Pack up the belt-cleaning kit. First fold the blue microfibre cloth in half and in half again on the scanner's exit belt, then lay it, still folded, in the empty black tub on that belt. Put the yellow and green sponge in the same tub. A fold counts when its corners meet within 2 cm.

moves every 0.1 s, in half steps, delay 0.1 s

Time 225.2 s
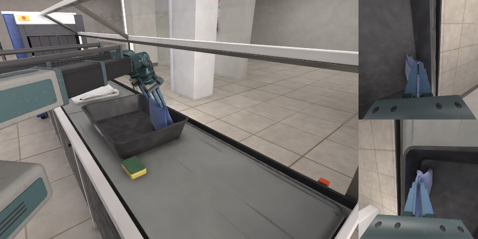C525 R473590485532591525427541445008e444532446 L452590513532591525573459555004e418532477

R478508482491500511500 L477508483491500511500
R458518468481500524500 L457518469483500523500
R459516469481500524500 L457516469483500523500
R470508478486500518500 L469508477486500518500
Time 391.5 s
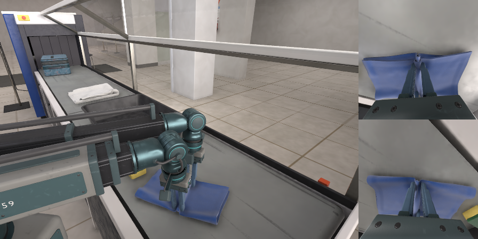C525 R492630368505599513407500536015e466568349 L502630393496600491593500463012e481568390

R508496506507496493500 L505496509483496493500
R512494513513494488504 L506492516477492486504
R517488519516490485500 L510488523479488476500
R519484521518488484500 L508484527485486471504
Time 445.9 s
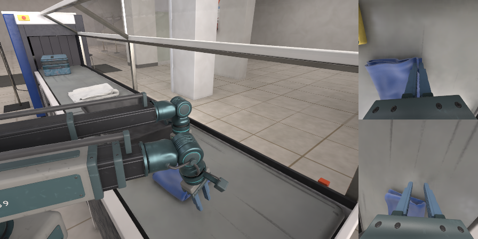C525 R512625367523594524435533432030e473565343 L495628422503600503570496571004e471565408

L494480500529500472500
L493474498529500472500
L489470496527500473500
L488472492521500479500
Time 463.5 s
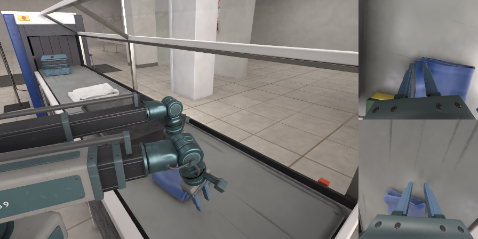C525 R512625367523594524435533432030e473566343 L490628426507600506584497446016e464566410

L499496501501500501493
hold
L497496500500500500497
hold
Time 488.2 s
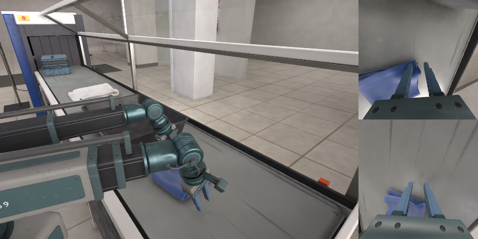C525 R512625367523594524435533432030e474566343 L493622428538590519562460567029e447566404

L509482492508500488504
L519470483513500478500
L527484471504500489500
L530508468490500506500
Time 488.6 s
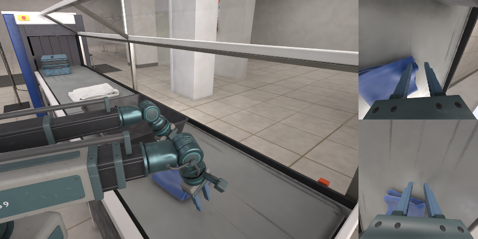C525 R512625367523594524435533432030e474566343 L496619426546586524558451565033e445566400

R499498499 L523522477482502519500
L506524489479504524500
L499522496477504526500
L496518498476502527500
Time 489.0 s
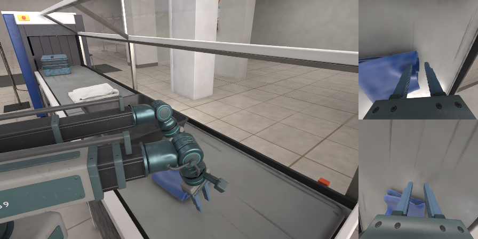C525 R512625367523594524435533432030e473566343 L500624422534593511565468569033e455566402

L497514500476502527500
L497508500477502526500
L499504499482502522500
L499500499488502516500
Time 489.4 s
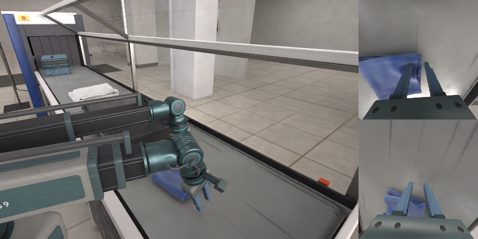C525 R512625367523594524435533432030e473565343 L500628422514599493570495572033e469565413

hold
hold
L496496498500500500500
hold
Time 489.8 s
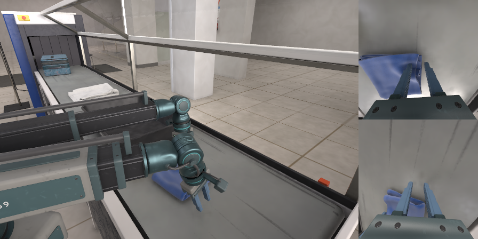C525 R512625367523594524435533432030e473566343 L500628422510599490570500571033e471566415

L499496499500500500492
hold
hold
hold
L500496500500500500492
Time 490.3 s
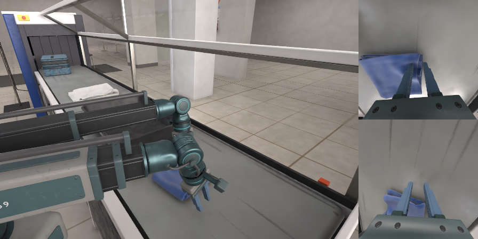C525 R512625367523594524435533432030e473566343 L500628422510599490570500571025e471566415

hold
L499496501501500499492
hold
L500496500500500500496
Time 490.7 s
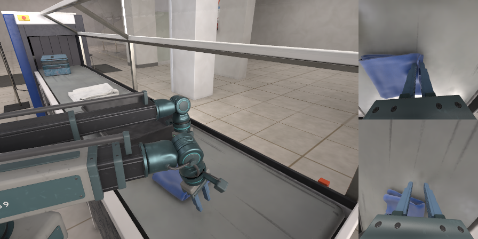C525 R512625367523594524435533432030e473566343 L500628422510599490570500571010e471566415

L500496500
L499496499500500500497
hold
hold
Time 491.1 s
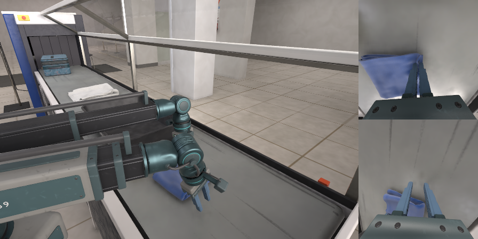C525 R512625367523594524435533432030e473566343 L500628422510599490570500571004e472566415

hold
L496496498
L493496495
L491496492
L491496490
L491496490
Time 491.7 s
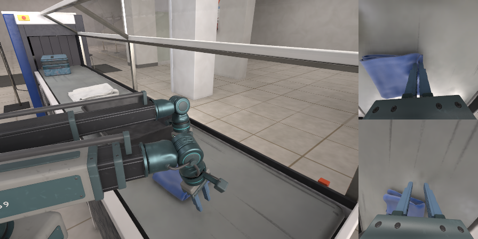C525 R512625367523594524435533432030e473566343 L499628421510599490570500571004e470566414

L493496493
L496496496
L497496497
hold
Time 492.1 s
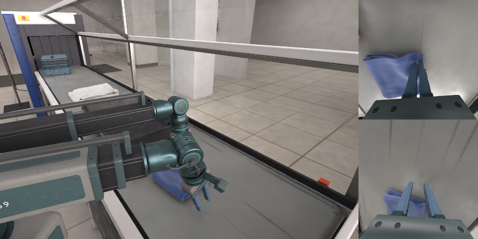C525 R512625367523594524435533432030e473566343 L498628420510599490570500571004e470566413

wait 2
L497494500508500488500
L497492500516498478500
L496488498520498474500
L497484500520498474500
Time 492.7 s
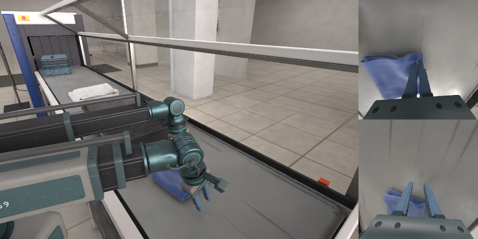C525 R512625367523594524435533432030e473566343 L498627420518598495569491571004e465566410

L493480504520498477500
L488478508518496478500
L487484509512498487500
L487490509506500495500
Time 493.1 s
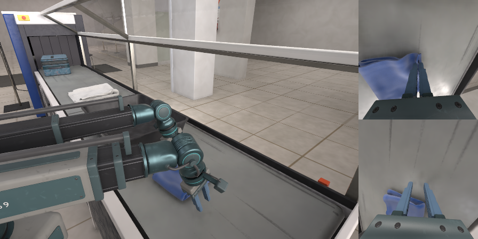C525 R512625367523594524435533432030e473566343 L496625420534594509565469570004e453566402

L493494507
hold
hold
L491506502491500511500
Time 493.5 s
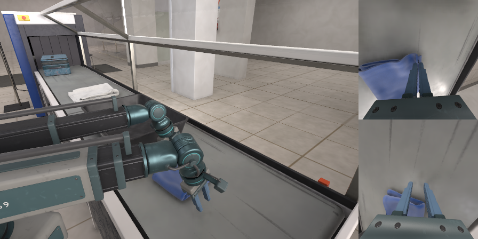C525 R512625367523594524435533432030e473566343 L495624422536592512564466569004e450566402

L486512505480502520500
L490508504484502515500
L494500500
hold
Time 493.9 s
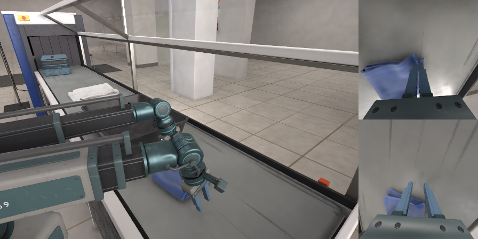C525 R512625367523594524435533432030e473566343 L493626422528596503567478571004e454566408

hold
L499496499500500500528
hold
hold
hold
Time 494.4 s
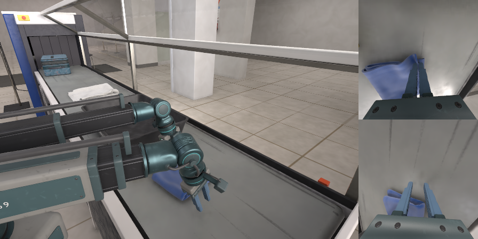C525 R512625367523594524435533432030e473566343 L493626422528596503567479571004e454566408

hold
hold
hold
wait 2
R501492513499488493510 L503492503506500495500
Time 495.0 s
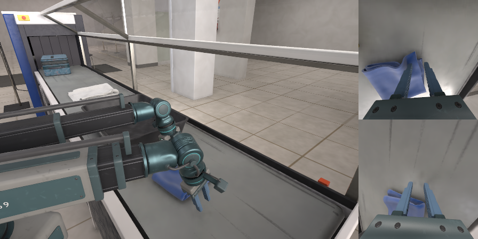C525 R512625367523594524435533432030e473566343 L493626422528596502567479571032e454566408

R501488526501474486500 L508486506511498488500
R502486533500468484500 L507482507512498484500
R502486533498468483500 L505482506511498485500
R502488533497468484500 L505484506509500486500
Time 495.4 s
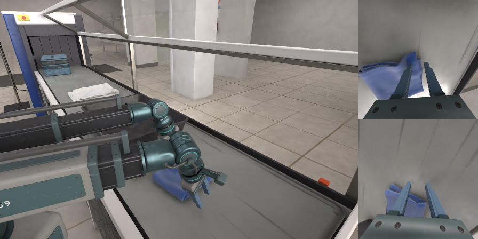C525 R512624371526593527448537423040e472566345 L494624424534594508565470570032e451566405

R504490531497468484500 L504484507508500488500
R505490533494468484500 L501486507506500489500
R502490533494468484500 L500486506505498490500
R501490534494468484500 L498488507505498490500
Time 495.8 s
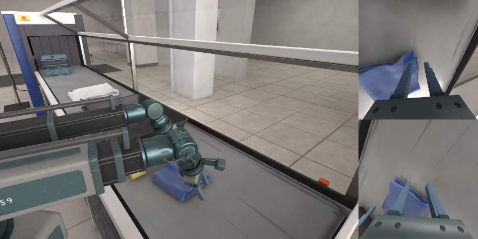C525 R514622379530590531473539412040e471565349 L495622425542590514562460568032e447565404

R501490534494468484500 L498488507505500493500
R499490535492468485500 L495488507505500493500
R499492535492470485500 L495488507503500495500
R499492535491470484500 L494490505503500495500
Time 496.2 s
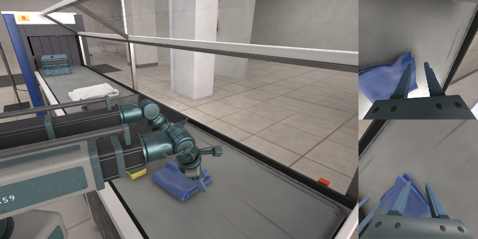C525 R514621386533588534499536407040e471566353 L495620427547587517559455567032e444566403

R498492534490468485500 L495490507503500495500
R498492534491468487500 L494490505502500496500
R498494534491470487500 L494492505502500496500
R498494528492476488500 L496494504
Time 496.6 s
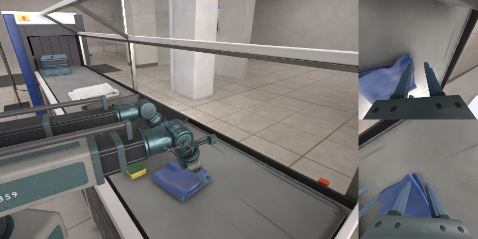C525 R514620394534587535525528407040e470565359 L494619428550585518557452566032e442565403

R499494520495484491500 L494494502500500497500
R498496507499492496500
L497496500
hold
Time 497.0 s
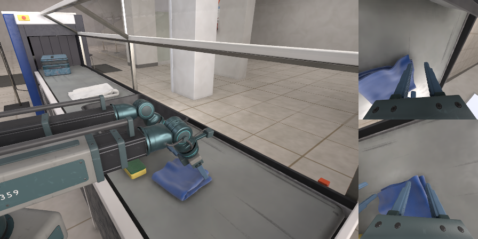C525 R514620398535587536538522410040e470565362 L494618429551584519556451566032e440565404

hold
L499496499
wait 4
R497508500488504505503
R496518501477508510500
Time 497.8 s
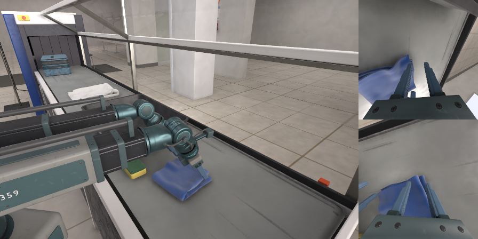C525 R514620398535587535538521410040e470566362 L494618429552584519556451566032e440566404

R498520504472508511500
R497516503472508511500
R496510501478508509500
R496504501486506505500
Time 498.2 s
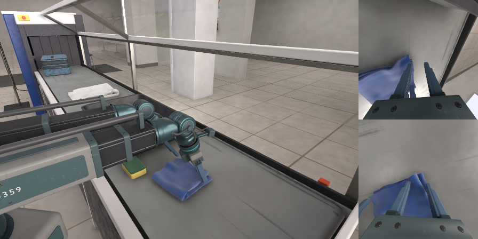C525 R513625399529595514530505405043e475566375 L494618429552584519556451566032e440566404

R497500497491502502500
R499496499497500500497
R497496500500500500500
hold
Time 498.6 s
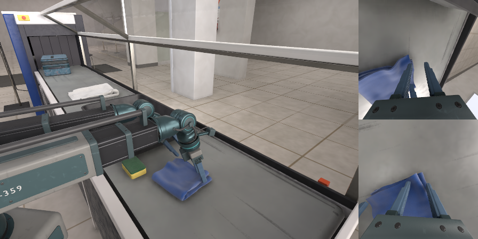C525 R513626399528595510529501404043e475566377 L494618429552584519556451566032e440566404

hold
hold
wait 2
R499496499500500500495
hold
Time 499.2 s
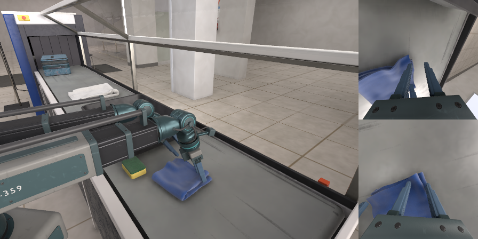C525 R513626399528596510529501404040e475566377 L494618429552584519556451566032e440566404

R499496499500500500495
hold
R499496499500500500495
hold
